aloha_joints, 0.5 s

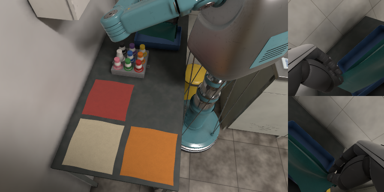R joints 60 -16 -94 83 31 -115 126, 342 103 229, -1 0 -100, 83 -55 -1, 0, tips 16 41 123, 20 54 124, 3 49 124. L joints 39 61 -55 109 57 -49 11, 448 261 230, 0 0 -100, -84 55 0, 2, tips 16 -46 122, 20 -60 125, 4 -66 123. Torso joints 482. Base. Camera -425 640 885, 49 -22 -84, -41 -91 0
[0.676, 1.067, -0.954, 1.906, 0.997, -0.851, 0.194, 0.02, 0.016, -0.046, 0.122, 0.020, -0.060, 0.125, 0.004, -0.066, 0.123, 1.049, -0.280, -1.639, 1.443, 0.536, -2.014, 2.200, 0.00, 0.016, 0.041, 0.123, 0.020, 0.054, 0.124, 0.003, 0.049, 0.124, 0.482, 0.000, 0.000, 0.000]

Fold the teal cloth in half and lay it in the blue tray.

[0.623, 1.050, -0.878, 1.915, 0.985, -0.886, 0.174, 0.00, 0.018, -0.058, 0.116, 0.020, -0.048, 0.120, 0.004, -0.066, 0.123, 1.071, -0.282, -1.661, 1.452, 0.562, -2.011, 2.228, 0.00, 0.018, 0.057, 0.116, 0.020, 0.043, 0.120, 0.004, 0.043, 0.121, 0.453, 0.000, 0.000, 0.000]
